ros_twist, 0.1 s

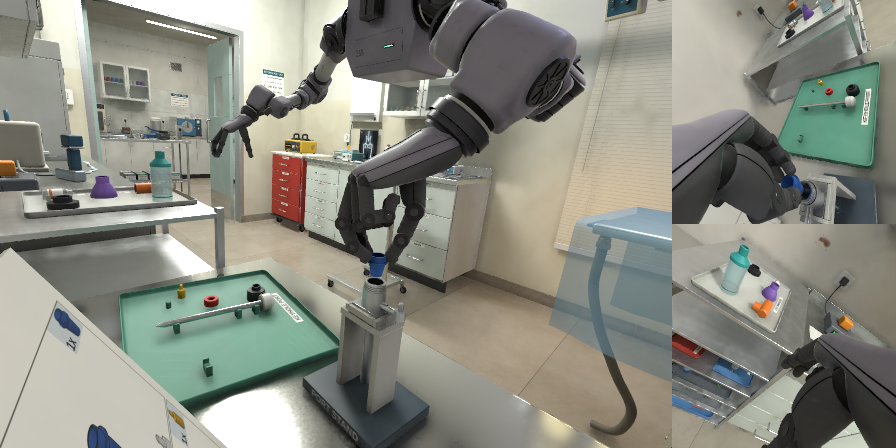R 344 -388 240, 0 0 -100, 100 0 0, 96, tips 15 -12 123, 26 105 124, 5 106 125, -16 106 122, -40 102 103. L 483 515 205, 4 2 -100, -71 71 -2, 13, tips 15 -32 124, 22 -59 125, 5 -60 125, -12 -41 61, -27 -39 55. Base. Camera 735 779 327, -57 -78 -26, -82 57 7

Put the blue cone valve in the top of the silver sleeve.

right_twist: {linear: {x: 0.000, y: 0.000, z: 0.000}, angular: {x: 0.00, y: 0.00, z: 0.00}}
right_gripper: {position: 0.096}
right_thumb: {thumb_x: 0.000, thumb_y: 0.000, thumb_z: 0.000}
right_index: {index_x: 0.000, index_y: 0.000, index_z: 0.000}
right_middle: {middle_x: 0.000, middle_y: 0.000, middle_z: 0.000}
right_ring: {ring_x: 0.000, ring_y: 0.000, ring_z: 0.000}
right_little: {little_x: 0.000, little_y: 0.000, little_z: 0.000}
left_twist: {linear: {x: -0.002, y: -0.004, z: -0.040}, angular: {x: 0.00, y: 0.00, z: 0.00}}
left_gripper: {position: 0.000}
left_thumb: {thumb_x: 0.000, thumb_y: 0.000, thumb_z: 0.000}
left_index: {index_x: 0.000, index_y: 0.000, index_z: 0.000}
left_middle: {middle_x: 0.000, middle_y: 0.000, middle_z: 0.000}
left_ring: {ring_x: 0.000, ring_y: 0.000, ring_z: 0.000}
left_little: {little_x: 0.000, little_y: 0.000, little_z: 0.000}
cmd_vel: {linear: {x: 0.000, y: 0.000}, angular: {z: 0.00}}
